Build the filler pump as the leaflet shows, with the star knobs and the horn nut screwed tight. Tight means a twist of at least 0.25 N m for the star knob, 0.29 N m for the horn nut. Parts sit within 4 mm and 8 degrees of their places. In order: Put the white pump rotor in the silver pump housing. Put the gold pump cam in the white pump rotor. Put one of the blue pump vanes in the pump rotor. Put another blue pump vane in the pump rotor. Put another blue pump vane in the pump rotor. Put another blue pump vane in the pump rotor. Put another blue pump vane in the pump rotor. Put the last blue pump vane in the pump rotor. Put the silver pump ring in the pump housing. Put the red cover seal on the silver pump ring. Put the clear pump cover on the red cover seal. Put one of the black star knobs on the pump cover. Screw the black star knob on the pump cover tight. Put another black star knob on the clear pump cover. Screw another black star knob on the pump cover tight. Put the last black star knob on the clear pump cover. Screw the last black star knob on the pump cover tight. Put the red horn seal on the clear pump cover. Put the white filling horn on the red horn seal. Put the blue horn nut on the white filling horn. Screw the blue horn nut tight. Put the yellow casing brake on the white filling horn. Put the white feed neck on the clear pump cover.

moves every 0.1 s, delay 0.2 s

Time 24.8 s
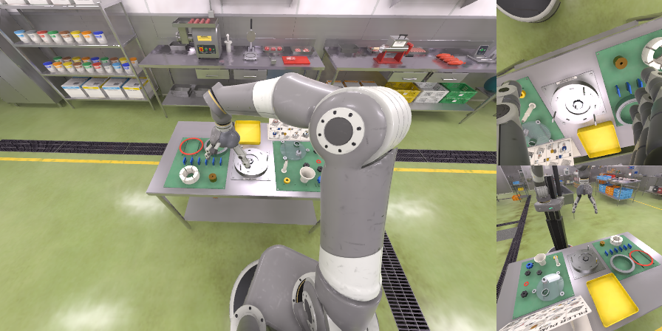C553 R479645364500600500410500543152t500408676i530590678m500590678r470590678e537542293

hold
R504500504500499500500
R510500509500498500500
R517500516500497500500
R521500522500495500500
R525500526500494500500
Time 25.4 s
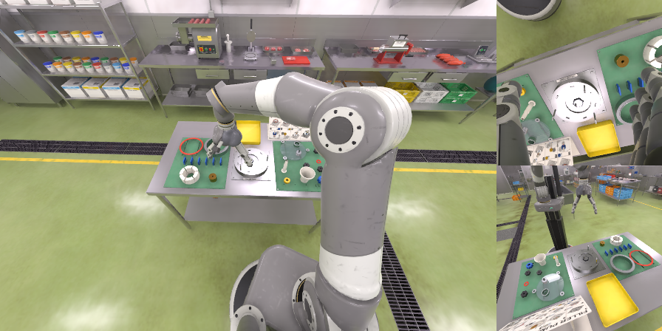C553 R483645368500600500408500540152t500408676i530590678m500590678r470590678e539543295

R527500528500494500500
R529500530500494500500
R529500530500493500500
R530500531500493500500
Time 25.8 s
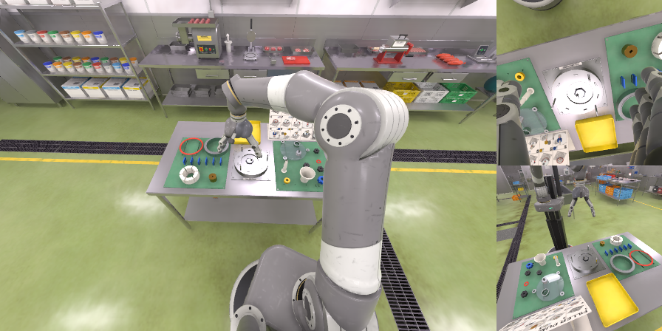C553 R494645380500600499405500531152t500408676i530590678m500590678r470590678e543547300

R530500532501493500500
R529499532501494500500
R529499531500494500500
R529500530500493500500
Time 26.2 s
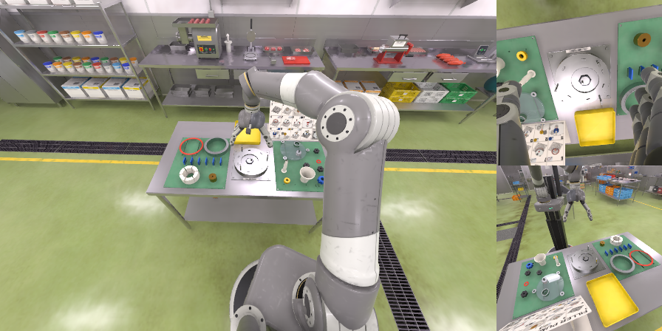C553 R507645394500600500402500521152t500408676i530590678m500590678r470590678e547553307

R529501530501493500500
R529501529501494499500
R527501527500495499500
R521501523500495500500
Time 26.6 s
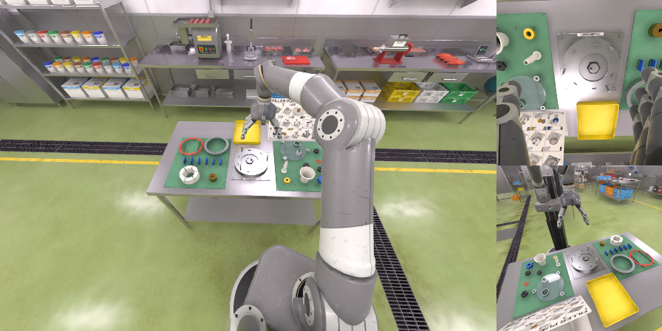C553 R521645407500600500401500510152t500408676i530590678m500590678r470590678e550562315

R516501518501496500500
R511500510
R504500504
hold
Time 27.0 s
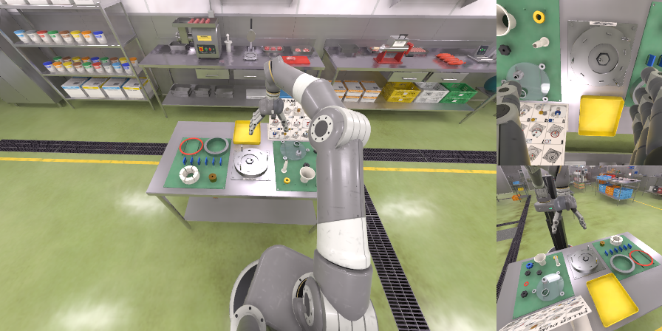C553 R528646415500600500400500505152t500408676i530590678m500590678r470590678e551569319

hold
hold
R501499499
R502499500
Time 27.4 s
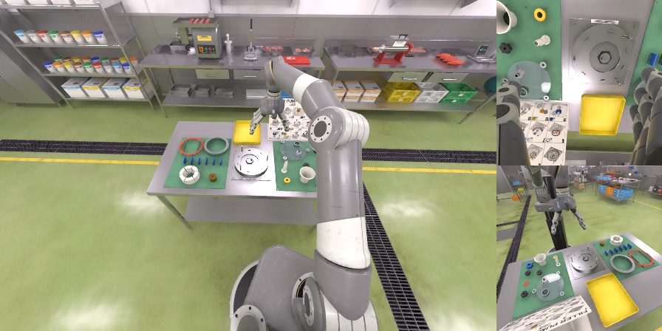C553 R528646416500600500400500505152t500408676i530590678m500590678r470590678e551569320

B500500502
hold
R501500500 B500500503
R503500500 B500500504
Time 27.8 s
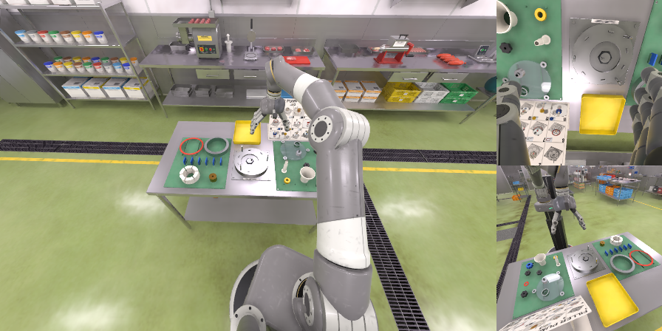C553 R529646416500600500400500505152t500408676i530590678m500590678r470590678e551569320

R504500500 B500500505
R504500500500501500500 B500500506
R505500500 B500500506
R507500500500501500500 B500500507
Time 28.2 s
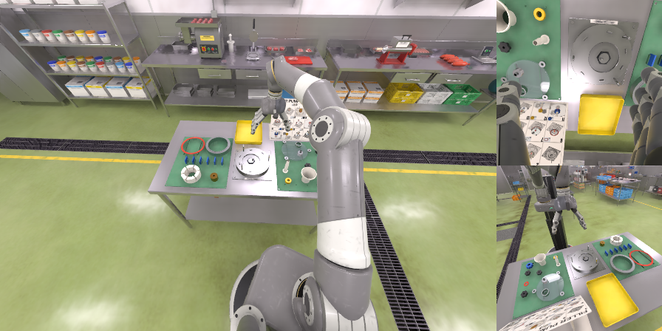C553 R530646416500600500400500505152t500408676i530590678m500590678r470590678e551569319

R509500500500501500500 B500500507
R509500500500501500500 B500500508
R509500500500502500500 B500500509
R510499500 B500500509
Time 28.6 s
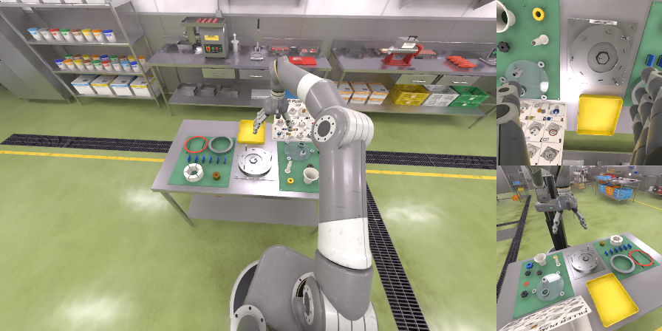C553 R534646416500600500400500507152t500408676i530590678m500590678r470590678e553569319

R512499500500502500500 B500500510
R513500501500502500500 B500500511
R513500501500502500500 B500500511
R513500500500502500500 B500500512
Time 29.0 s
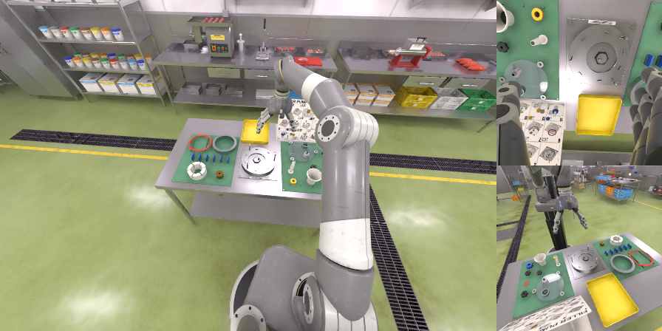C553 R538646416500600500400500510152t500408676i530590678m500590678r470590678e555568319

R515500499500502500500 B500500513
R516500499500502500500 B500500513
R517499500500503500500 B500500513
R518499500500503500500 B500500514
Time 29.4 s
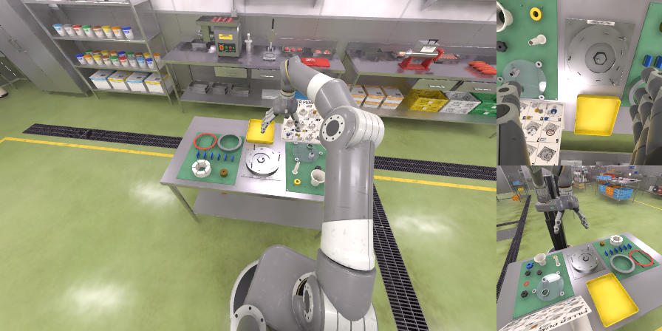C553 R545646416500600500401500513152t500408676i530590678m500590678r470590678e558568318

R518500499500503500500 B500500515
R518500499500502500500 B500500516
R518499499500502500500 B500500517
R520500499500503500500 B500500517
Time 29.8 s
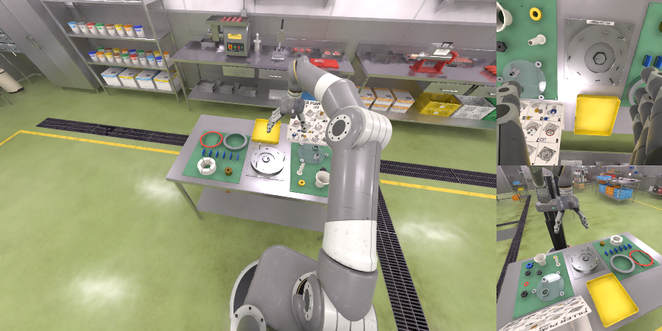C553 R553646416500600500401500517152t500408676i530590678m500590678r470590678e561568317

R521500498500504500500 B500500517
R523500498500504500500 B500500517
R523500497500503499500 B500500518
R523500497500503499500 B500500519
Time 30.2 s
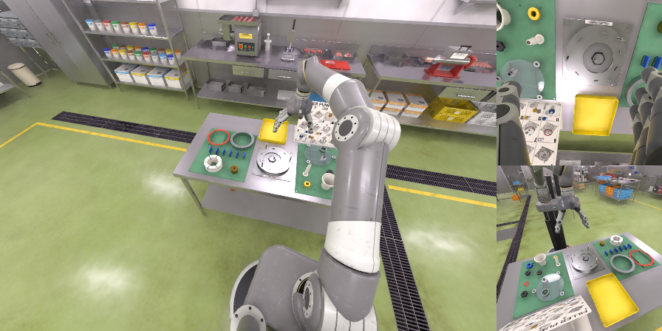C553 R562646415500600500403500522152t500408676i530590678m500590678r470590678e565567316

R523500497500503500500 B500500520
R524500496500504500500 B500500520
R525500496500504500500e513501497 B500500520
R526500495500504500500 B500500520
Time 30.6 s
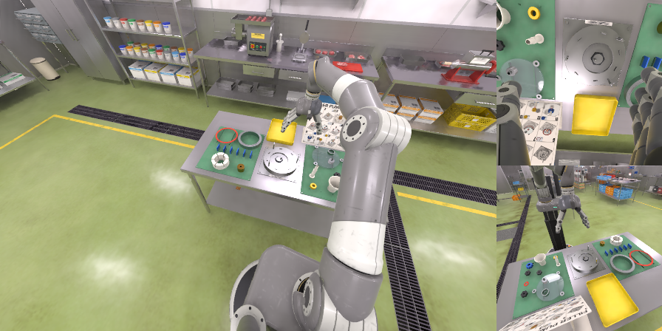C553 R572646413500600500404500527152t500408676i530590678m500590678r470590678e569567315

R527500495499504500500 B500500521
R526499495500504500500 B500500521
R526500494500504500500 B500500522
R527500493500504500500 B500500522
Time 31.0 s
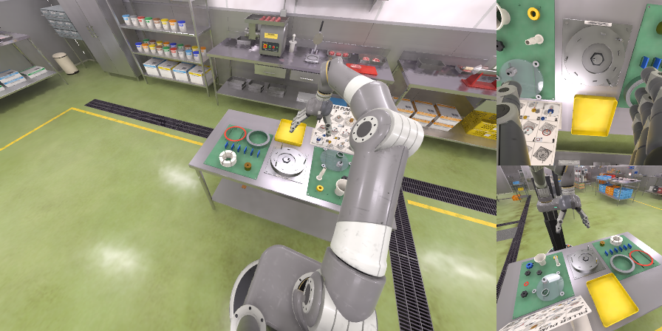C553 R584645411500600500406500533152t500408676i530590678m500590678r470590678e575567313

R528500493500504500500 B500500522
R528500492500504500500 B500500523
R528500491500505500500 B500500524
R527500491500505500500 B500500523
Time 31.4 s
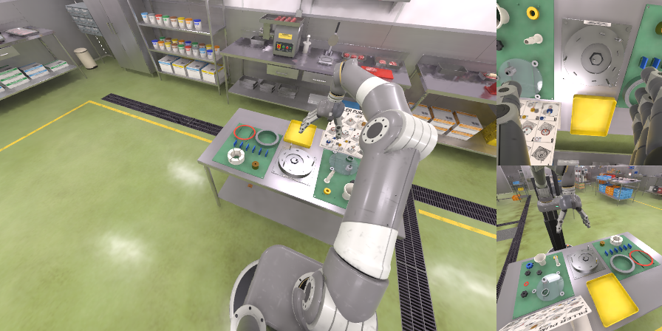C553 R596646408500600500408500539152t500408676i530590678m500590678r470590678e579566311

R529500491500505500500 B500500523
R530500490500504500500 B500500524
R530500489500504499500 B500500524
R528499488500505499500 B500500524
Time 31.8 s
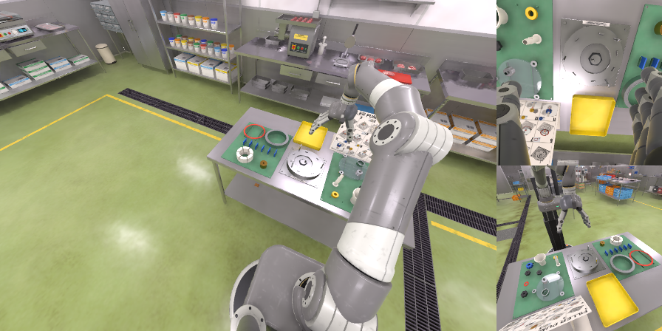C553 R609646403500600500411500546152t500408676i530590678m500590678r470590678e584566308

R528499488500505500500 B500500525
R529500488500505500500 B500500525
R530500487499505500500 B500500525
R530500485499505500500 B500500525
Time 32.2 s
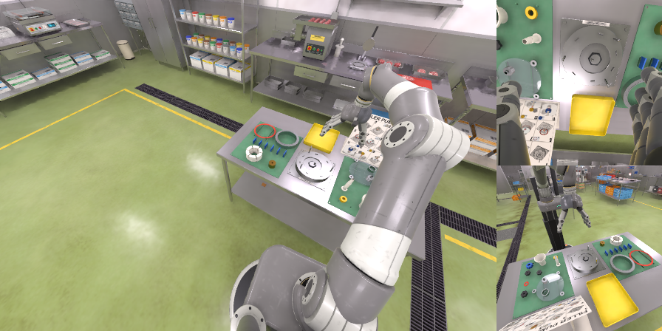C553 R621646398500600500415500552152t500408676i530590678m500590678r470590678e589566305

R529500485500505500500 B500500525
R529500484500505500500 B500500525
R528499484500505500500 B500500525
R528500484500505500500 B500500525
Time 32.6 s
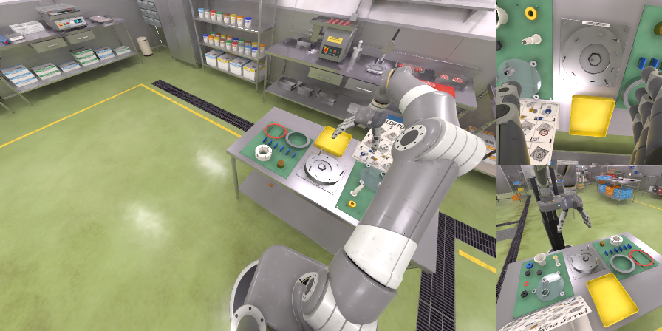C553 R634646391500600500419500558152t500408676i530590678m500590678r470590678e594566302

R528500483500504500500 B500500525
R528500482500505500500e514500490 B500500525
R528500482500505500500 B500500525
R527500481500505500500 B500500525
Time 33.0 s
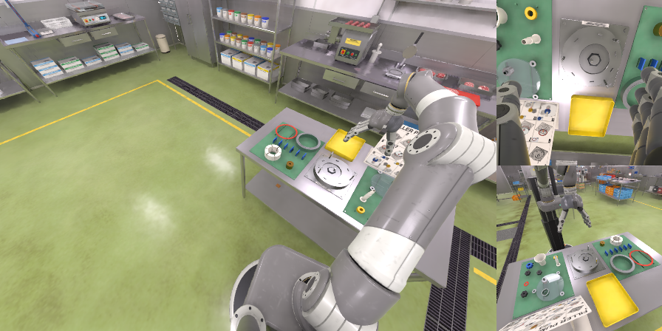C553 R647646384500600500423500564152t500408676i530590678m500590678r470590678e599566298

R526500481500505500500 B500500525
R526500481500505499500 B500500525
R526500480500505499500 B500500525
R526500479500505500500 B500500525
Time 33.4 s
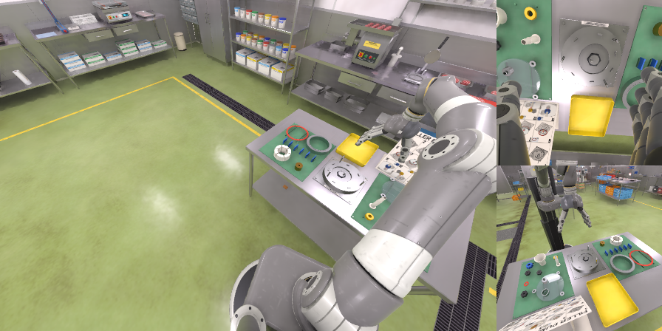C553 R658646375500600500429500570152t500408676i530590678m500590678r470590678e603566294

R525499479500505500500 B500500524
R525500479500505500500 B500500524
R524500478500504500500 B500500524
R522500478499504500500 B500500524
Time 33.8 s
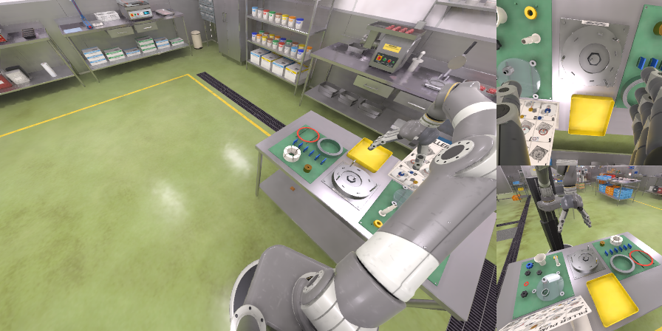C553 R670646366500600500434500575152t500408676i530590678m500590678r470590678e607566289

R522500478499505500500 B500500524
R522500478500505500500 B500500524
R522500478500505500500 B500500523
R521500477500505500500 B500500523
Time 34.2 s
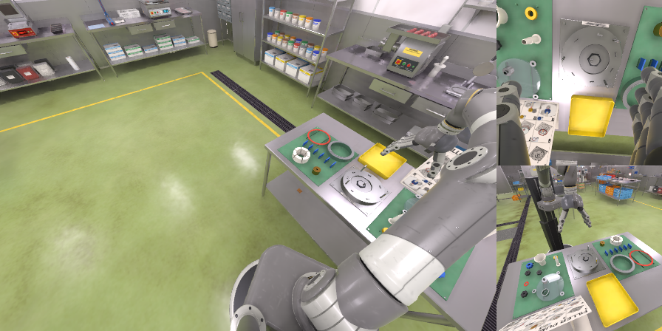C553 R679646356500600500440500580152t500408676i530590678m500590678r470590678e611567285

R521500477500505500500 B500500523
R520500477500504500500 B500500522
R519500477500504500500 B500500522
R518500477500504500500 B500500521
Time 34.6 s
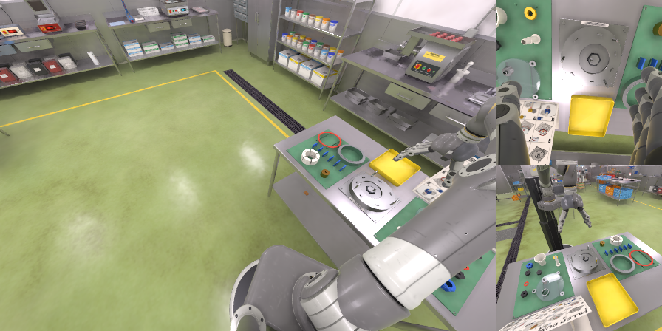C553 R687646347500600500445500584152t500408676i530590678m500590678r470590678e614567282

R517500477500504500500 B500500521
R516500478500505500500 B500500521
R516499478500505499500 B500500520
R516499478500504499500 B500500520
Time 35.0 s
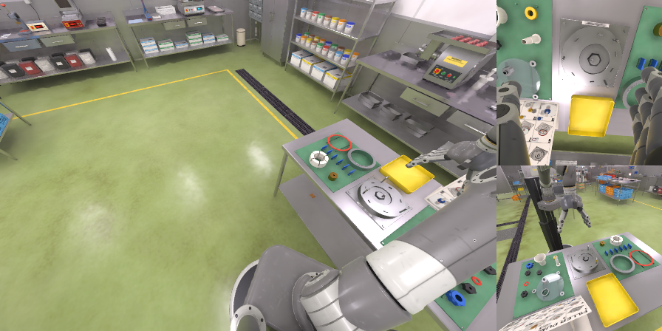C553 R696646335500600500451500587152t500408676i530590678m500590678r470590678e617568277

R515500477500504500500 B500500520
R514500478499504500500 B500500519
R514500478499504500500 B500500518
R513500479500503500500 B500500518
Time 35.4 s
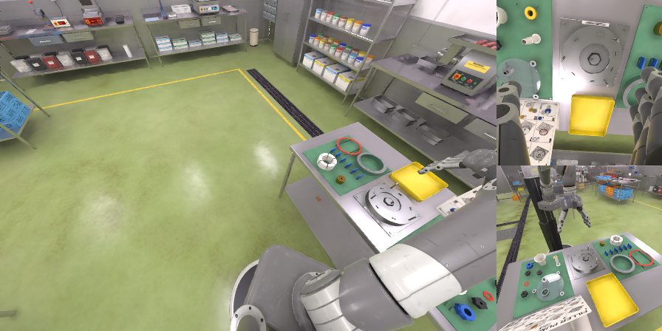C553 R703646325500600500457500590152t500408676i530590678m500590678r470590678e619568273

R512500479500503500500 B500500517
R512500479500504500500 B500500517
R511500480500504500500 B500500516
R510500481500503500500 B500500516
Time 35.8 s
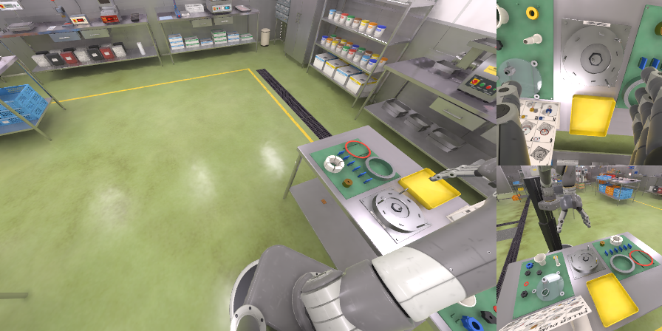C553 R708646316500600500462500593152t500408676i530590678m500590678r470590678e622569269

R510500481500503500500 B500500515
R509500482500503500500 B500500515
R509500482500503500500 B500500514
R508500483500503500500 B500500513
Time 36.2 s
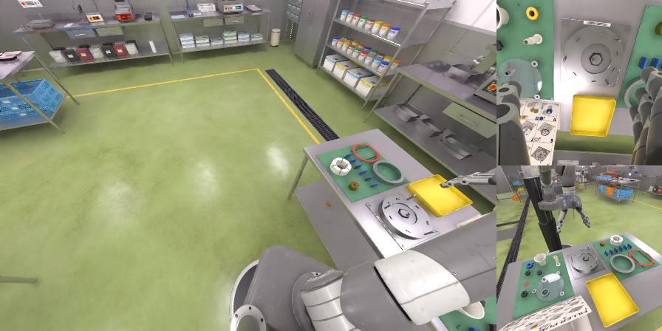C553 R712646308500600500466500594152t500408676i530590678m500590678r470590678e623569266

R508500483500503500500 B500500513
R507500484500503500500 B500500512
R506500485500502500500 B500500511
R506499485500502500500 B500500511
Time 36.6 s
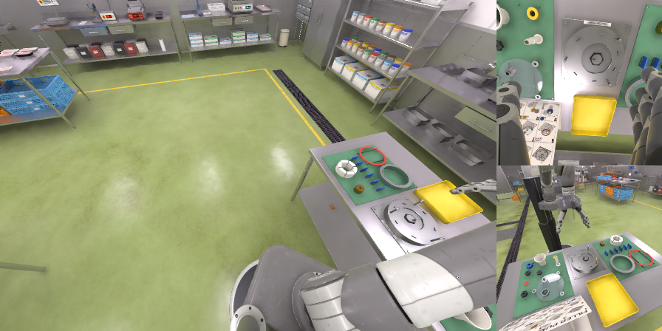C553 R716646300500600500471500596152t500408676i530590678m500590678r470590678e625570262

R506499486500502500500 B500500511
R505500487499502500500 B500500510
R505500487499502500500 B500500509
R505500488500502500500 B500500508
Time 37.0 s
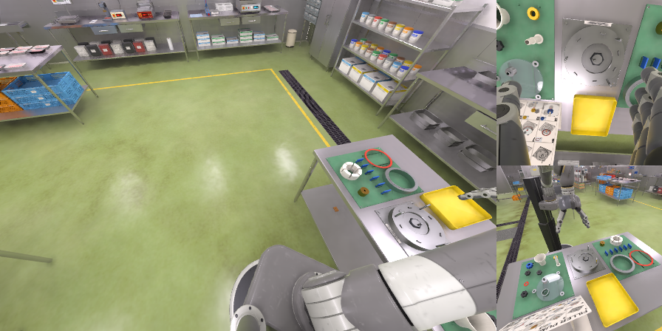C553 R718646294500600500474500597152t500408676i530590678m500590678r470590678e626571260

R504500489500502500500 B500500507
R504500489500502500500 B500500507
R503500491500502500500 B500500506
R503500492 B500500505
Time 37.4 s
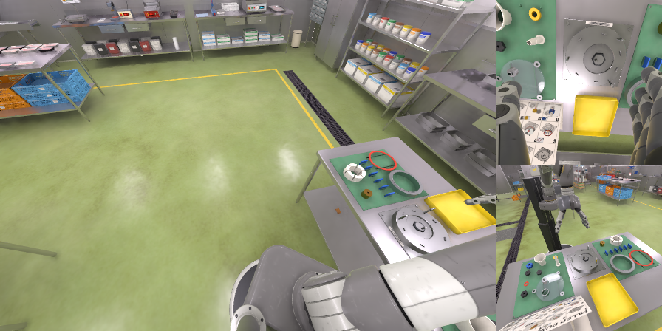C553 R720646289500600500477500597152t500408676i530590678m500590678r470590678e627571258

R503500492500501500500 B500500504
R502499493 B500500504
R502499494500501499500 B500500504
R501500496
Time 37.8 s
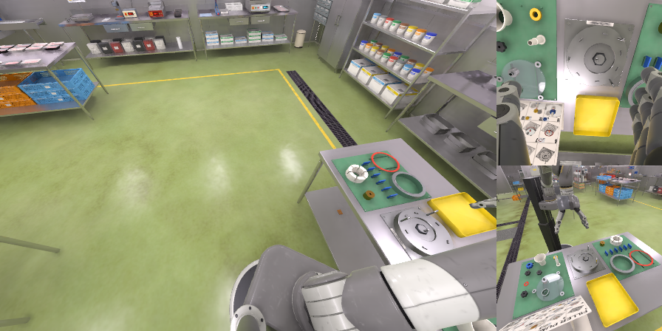C553 R721646285499600500478500598152t500408676i530590678m500590678r470590678e627571257

R501500496500501500500 B500500502
R501500496
R502500493500501500500
R503500487500502500500
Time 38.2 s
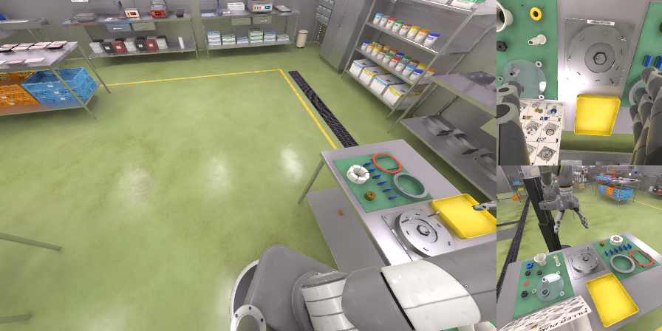C553 R722646283500600500480500598152t500408676i530590678m500590678r470590678e627571256

R502499488e502502492 B501500498
R501500494 B503500497
R499500498 B503500497
R497500501 B504500497
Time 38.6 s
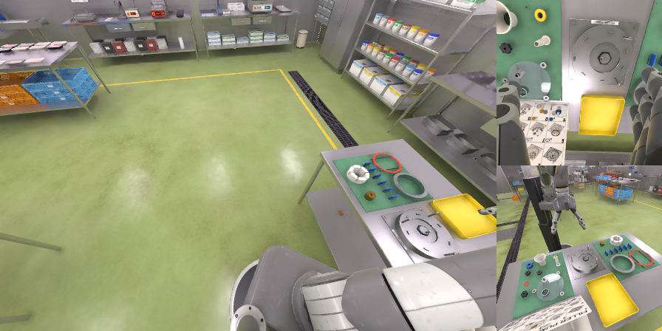C553 R723645279500600500482500598152t500408676i530590678m500590678r470590678e628571254

R496499499 B505500496
R497499499500499500500 B505500495
R496501499 B506500494
R495501499 B507500494
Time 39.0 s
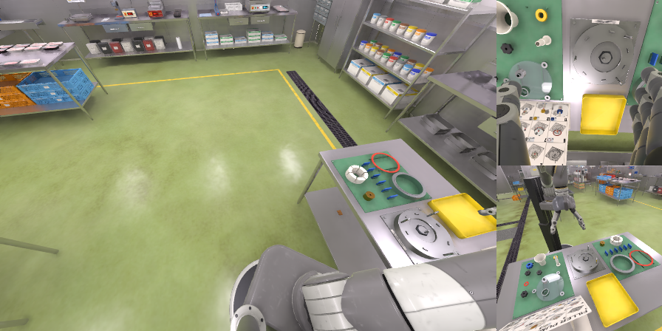C553 R722645279500600500481500598152t500408676i530590678m500590678r470590678e627569252

R495499500500499500500 B508500494
R494499500 B508500493
R493500499500499500500 B509500492
R493500498500498500500 B510500492
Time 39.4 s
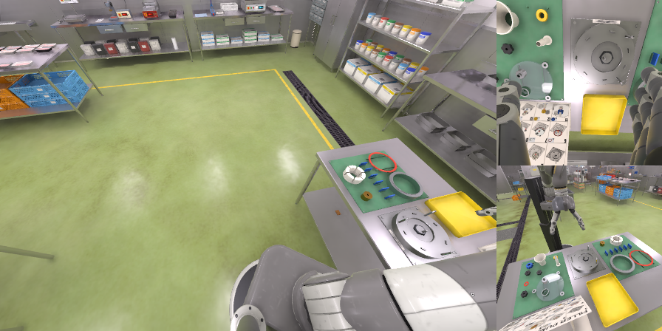C553 R719645279500600500480500598152t500408676i530590678m500590678r470590678e625566252

R493499500 B511500491
R492500501500499500500 B511500490
R491500500500498500500 B512500490
R491499499500498500500 B513500490
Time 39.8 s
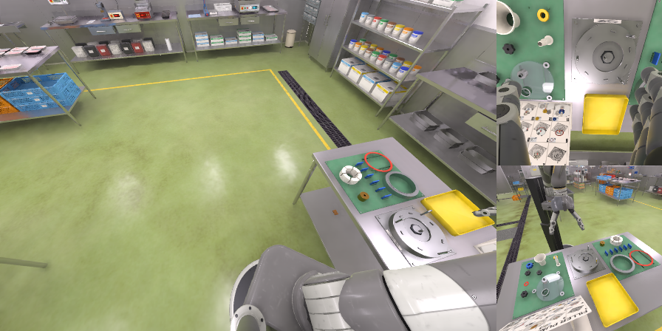C553 R716646278500600500478500597152t500408676i530590678m500590678r470590678e622563250

R490500500500498500500 B513500489
R490500501500498500500 B513500488
R490500499500498500500 B514500488
R489500499500498501500 B514500488
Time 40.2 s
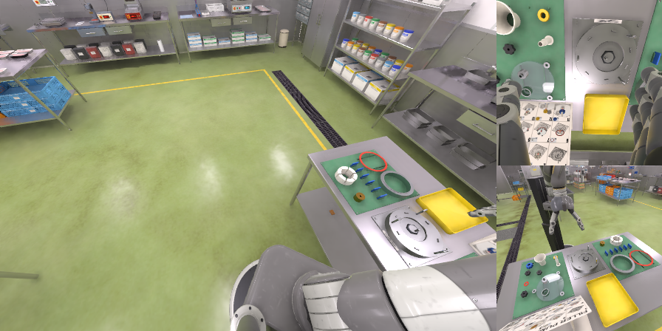C553 R712645278501600500474500597152t500408676i530590678m500590678r470590678e619558249

R489500501500498501500 B515500488
R489499501500498500500 B515500487
R488499500500498500500 B516500486
R488500499500497500500 B516500486
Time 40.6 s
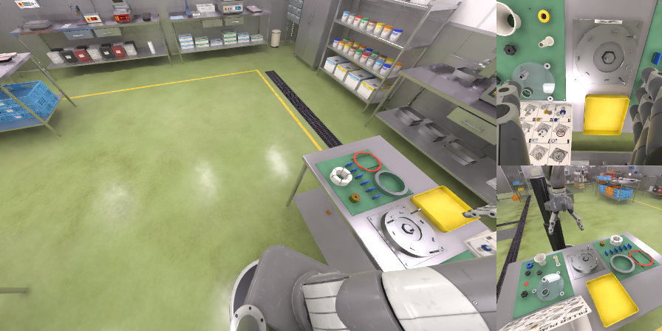C553 R707645278500600500471500596152t500408676i530590678m500590678r470590678e615555248

R488500499500497500500 B516500486
R488500500500497500500 B517500486
R488499500 B517500486
R487500501500498501500 B517500486
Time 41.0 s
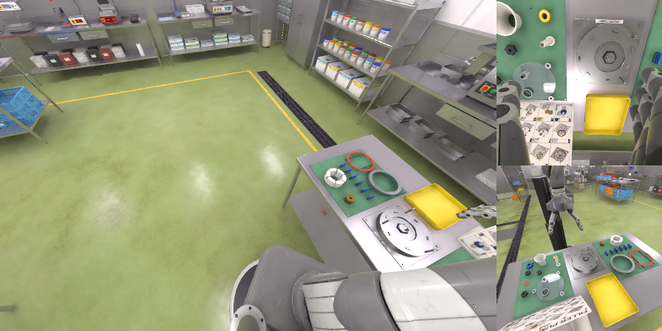C553 R702645278501600500467500594152t500408676i530590678m500590678r470590678e611550247

R487500500500497501500 B517500486
R487500499500497500500 B517500485
R487500500500497500500 B517500485
R487499499500497500500 B517500486
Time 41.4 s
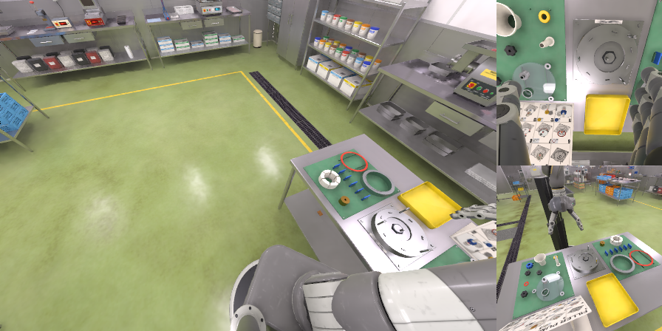C553 R696646278500600500463500593152t500408676i530590678m500590678r470590678e607547246

R487500499500497500500 B517500486
R487500499500497500500 B517500485
R487500499500498501500 B517500485
R488499499500498501500 B517500485
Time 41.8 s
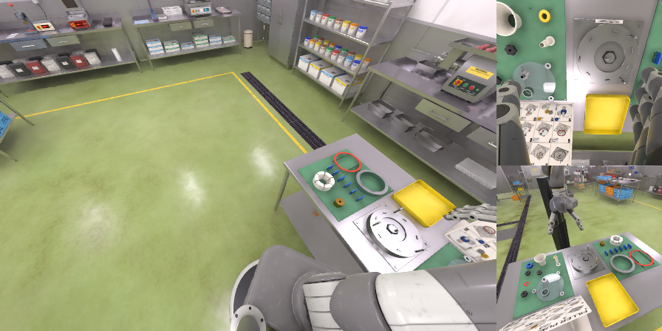C553 R691646278501600500459500591152t500408676i530590678m500590678r470590678e603543245

R488500500500497500500 B517500486
R488499500500497500500 B517500486
R487500500500497500500 B516500486
R488500499500497500500 B516500486
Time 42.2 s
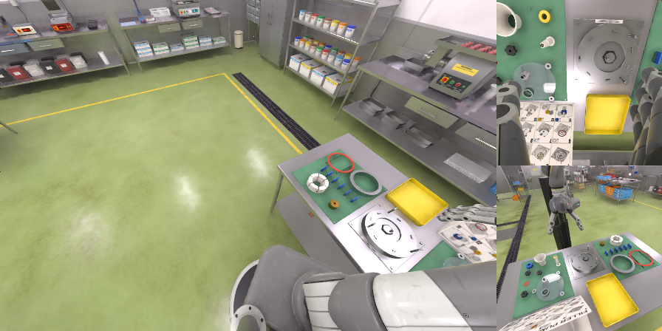C553 R685645278500600500456500590152t500408676i530590678m500590678r470590678e599541245

R488499499500498500500 B516500487
R488500500500498501500 B515500487
R488500499499497501500 B515500488
R490500498499497500500 B515500488
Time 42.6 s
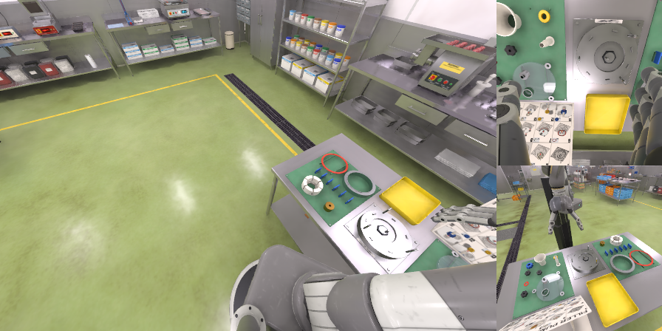C553 R680645278500600500452500588152t500408676i530590678m500590678r470590678e595538244

R490500499500498500500 B514500488
R490500499500498500500 B513500489
R489500498500498500500 B513500490
R490499500500498500500 B512500490
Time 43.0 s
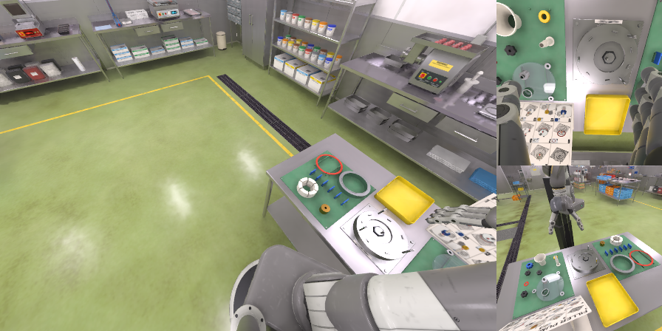C553 R675645277500600500449500586152t500408676i530590678m500590678r470590678e591536244

R491499500500498500500 B512500490
R492500499500498501500 B511500491
R492500499500498501500 B510500491
R493500500500498500500 B510500492
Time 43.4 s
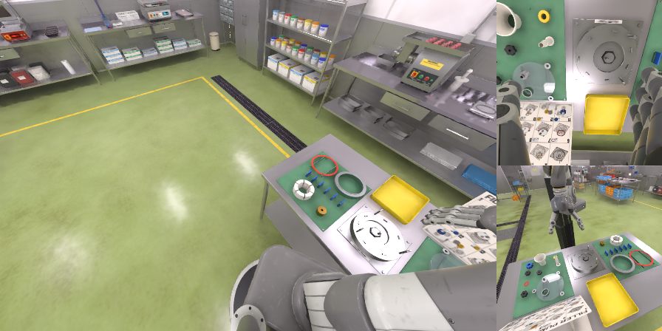C553 R672645277500600500446500584152t500408676i530590678m500590678r470590678e588535243

R493500500500498500500 B509500492
R493500500500498500500 B508500493
R494500499 B508500494
R494499500500499500500 B507500495
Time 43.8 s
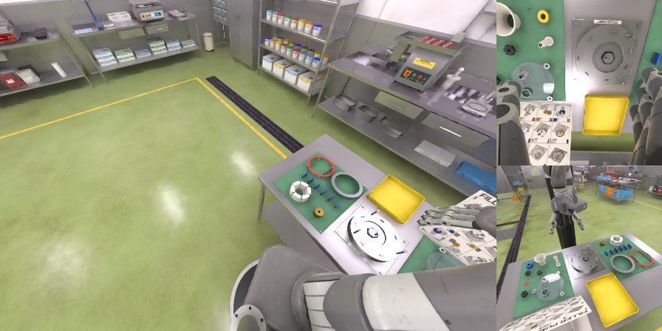C553 R668645277500600500443500582152t500408676i530590678m500590678r470590678e586533243

R495500501 B506500495
R495500500500499500500 B505500496
R496500500500499500500 B505500496
R497500501500499500500 B504500497
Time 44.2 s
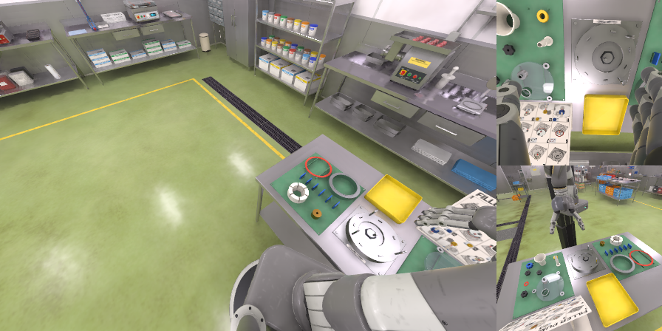C553 R666645277500600500442500582152t500408676i530590678m500590678r470590678e584533243

R498500501500499500500 B503500498
R498500501 B502500499
R498500501
R497500503500499500500 B500500500
